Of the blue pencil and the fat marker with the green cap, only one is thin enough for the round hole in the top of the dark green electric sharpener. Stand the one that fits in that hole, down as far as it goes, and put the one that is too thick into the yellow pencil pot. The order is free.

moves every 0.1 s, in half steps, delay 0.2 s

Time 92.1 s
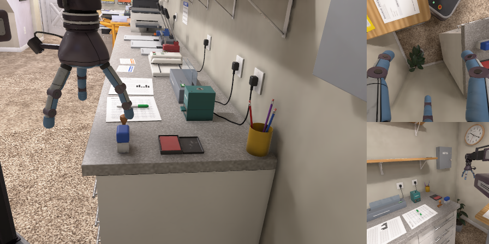C524 R458556387500600500559500581142t500418647i571541647m429541647e436495398

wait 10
R500502500
R500510500e500510500
R500522500e500522500
R500536500e500536500
R500548500e500546500
R500560500e500552500
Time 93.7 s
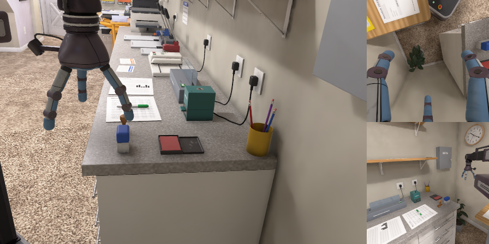C524 R458558387500600500559500581142t500418647i571541647m429541647e436498398

R500568500e500554500
R500568500e500554500
R500566500e500554500
R500568500e500554500
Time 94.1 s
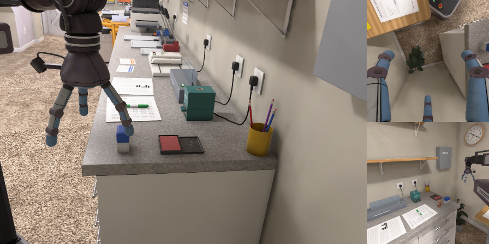C524 R458568387500600500559500581142t500418647i571541647m429541647e436508398

R500568500e500554500
R500566500e500554500
R500570500e500554500
R500568500e500554500
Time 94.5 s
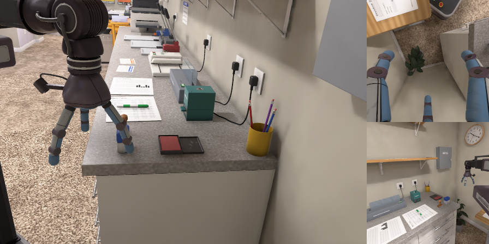C524 R458578387500600500559500581142t500418647i571541647m429541647e436517398

R500568500e500554500
R500568500e500554500
R500570500e500554500
R500568500e500554500
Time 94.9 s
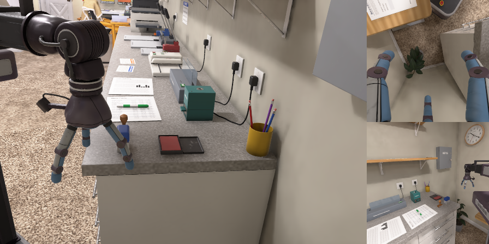C524 R458588387500600500559500581142t500418647i571541647m429541647e436527398

R500566500e500554500
R500568500e500554500
R500568500e500554500
R500564500e500554500
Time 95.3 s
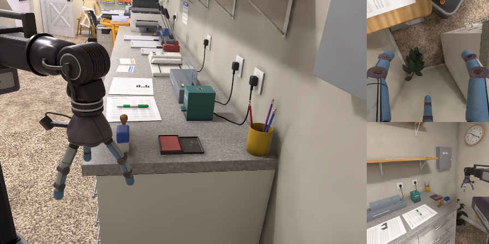C524 R458598387500600500559500581142t500418647i571541647m429541647e436537398

R500554500e500554500
R499542498e500542500
R499524498
hold
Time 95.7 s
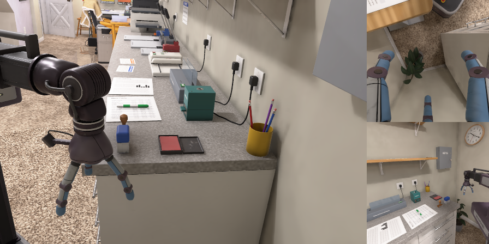C524 R458608387500600500559500581142t500418647i571541647m429541647e436547398

R500500500
hold
hold
R516500510503504497500t500503500i497499500m503499500
R534500521508508491500t500509500i492496500m508496500
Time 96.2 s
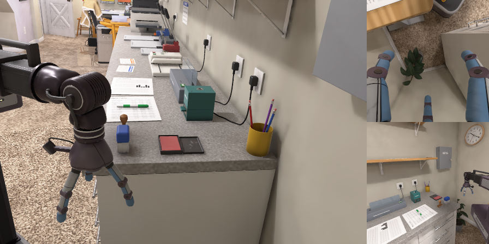C524 R458610387500600500559500581142t500418647i571541647m429541647e435548398

R559498534515514487500t500512500i490494500m510494500
R575494545521520481500t500510500i491494500m509494500
R596490558529526478500t500507500i491495500m509495500
R610484570535530476500t500506500i491495500m509495500
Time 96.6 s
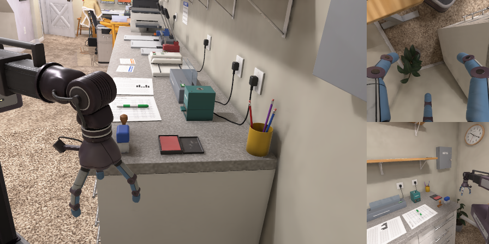C524 R467609392507600507564490576124t500430647i560535647m440535647e440548398

R619476578539532477500t500505500i491495500m509495500
R620470580541534477500t500506500i491495500m509495500
R617464578544536480500t500507500i491495500m509495500
R615458579546536481500t500508500i491494500m509494500
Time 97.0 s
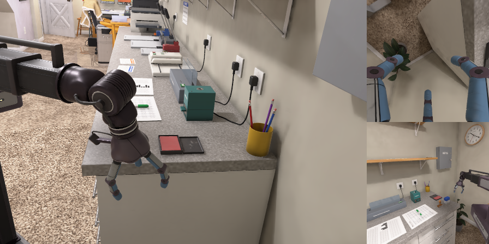C524 R487606406523594525574466558103t500437647i550529647m450529647e450548400

R613452580550534484500t500508500i490494499m510494499
R611446578552534486500t500508500i490494495m510494495
R608440577555534489500t500508499i489494490m511494490
R608436577556534493500t500508499i489494487m511494487
